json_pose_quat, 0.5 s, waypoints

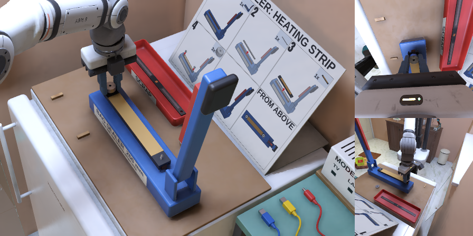R 615 192 101, 0 0 -100, 98 -21 0, 23. Base. Camera 73 -575 1077, 46 46 -76, 75 -66 6
{"arm": {"position": [0.615, 0.192, 0.101], "rotation": [0.001, 0.777, 0.630, -0.002], "gripper": 0.023}, "base": [0.000, 0.000, 0.000]}

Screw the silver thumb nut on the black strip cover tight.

{"arm": {"rotation": [0.000, 0.962, 0.274, -0.002], "gripper": 0.000}}
